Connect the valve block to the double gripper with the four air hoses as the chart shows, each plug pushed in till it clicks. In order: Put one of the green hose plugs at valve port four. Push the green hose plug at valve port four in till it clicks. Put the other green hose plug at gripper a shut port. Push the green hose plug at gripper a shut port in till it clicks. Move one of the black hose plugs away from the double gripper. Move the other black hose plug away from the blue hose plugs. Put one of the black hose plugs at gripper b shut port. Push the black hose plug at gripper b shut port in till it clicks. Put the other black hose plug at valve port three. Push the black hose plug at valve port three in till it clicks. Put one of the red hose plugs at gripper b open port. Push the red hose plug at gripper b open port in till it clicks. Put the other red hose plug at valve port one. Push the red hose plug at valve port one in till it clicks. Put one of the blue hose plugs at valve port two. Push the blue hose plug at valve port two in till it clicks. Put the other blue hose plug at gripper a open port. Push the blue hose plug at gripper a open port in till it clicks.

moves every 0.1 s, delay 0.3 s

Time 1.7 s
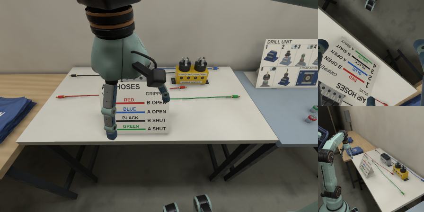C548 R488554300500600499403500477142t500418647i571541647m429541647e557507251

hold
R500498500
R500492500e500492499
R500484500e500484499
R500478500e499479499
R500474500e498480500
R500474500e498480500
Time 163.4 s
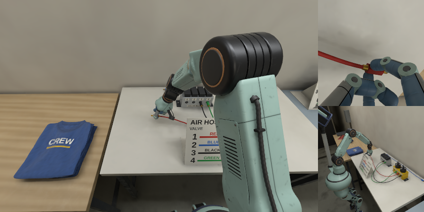C548 R501651368466594504407466511019t500528601i512501642m488502642e538533304

hold
R505493502500502500500
R510486505500504500500
R515481507500509500500
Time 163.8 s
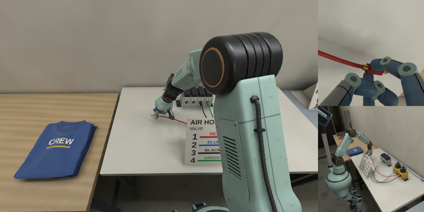C548 R500651368466594504407466511019t500528601i512501642m488502642e538533304

R517479507500515500500
R519478508501517501500
R520479509501518502500
R522480510501518503500
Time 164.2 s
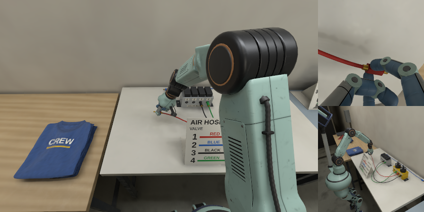C548 R506643371467594508409466524019t500528601i512501642m488502642e542529301

R523481510502518503500
R524482509502518503500
R524483509502518502500
R524484509502517502500
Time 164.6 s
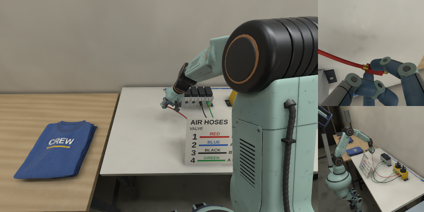C548 R515634375467592519420462546019t500528601i512501642m488502642e546524295

R525485508502518502500
R526487506502518502500
R527490503502518501500
R527496501501518500500
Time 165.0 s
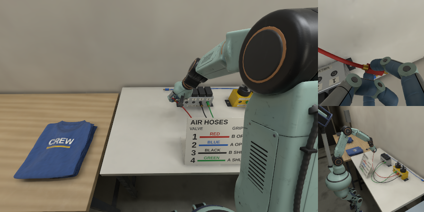C548 R526627379470590530437457564019t500528601i512501642m488502642e550520290

R525503499499518499500
R521512498497517498500
R517519498495517498500
R511524500494517498500
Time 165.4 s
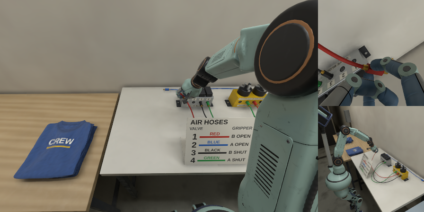C548 R538626380479590538456456579019t500528601i512501642m488502642e552518287

R507527502494517498500
R505529503494517498500
R504529504495517498500
R504527503497516499500
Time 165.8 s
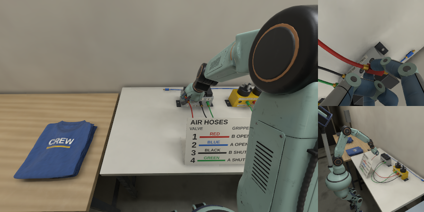C548 R544635380491593534477464591019t500528601i512501642m488502642e551521292

R503526503499515500500
R502521502500510500500
R502515502
R501508501500501500500
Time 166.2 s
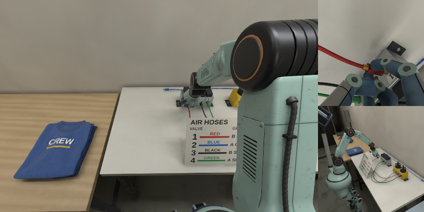C548 R546647382500595530499470595019t500528601i512501642m488502642e549527300

hold
hold
hold
R501500503
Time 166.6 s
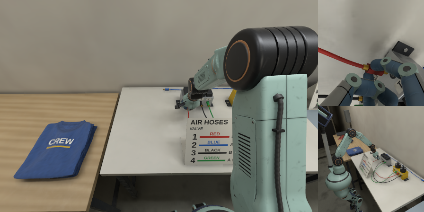C548 R546651382501595530502470595019t500528601i512501642m488502642e549530303

R501501506
R501501507499500500500
R500500506499499500500
R500499503
hold
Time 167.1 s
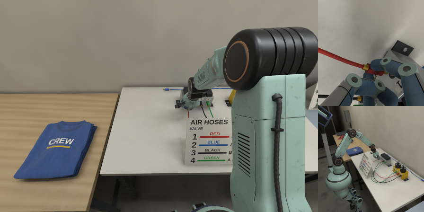C548 R546652384501595530502470595019t500528601i512501642m488502642e549531304

hold
R500500502500501501500
R501501504
R501501504
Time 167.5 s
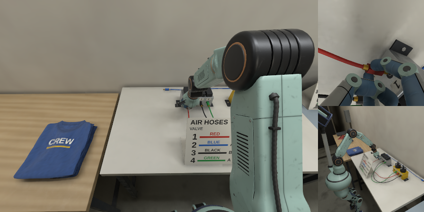C548 R546652385501596529501471596019t500528601i512501642m488502642e549531305

R500500504
R500499504
R500500504
R500500504
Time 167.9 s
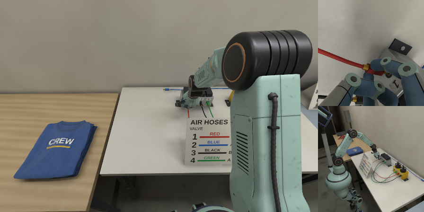C548 R547652386500596529503471596019t500528601i512501642m488502642e549532306

R500499504
R500499505
R500499505
R500500506
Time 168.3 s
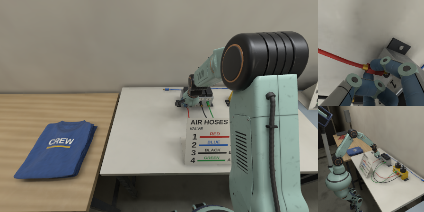C548 R546652388500596529503471596019t500528601i512500642m488501642e549533307

R500500506
hold
R500500504
R500500501
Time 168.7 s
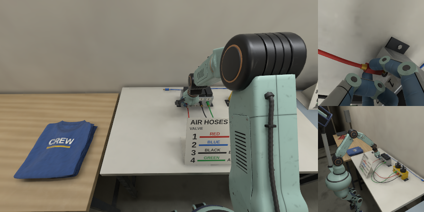C548 R546652389500596529503471596019t500528601i512498641m488499641e549534307

R500500499
R500500499
hold
hold
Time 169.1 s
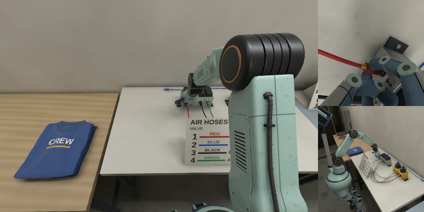C548 R546652389500596529503471596018t500528601i512499641m488499641e549533307

Ri508505499m492505499
Rt500500501
Ri508504499m492504499
Rt500500502i509506500m491506500
Rt500500501i505506503m495506503
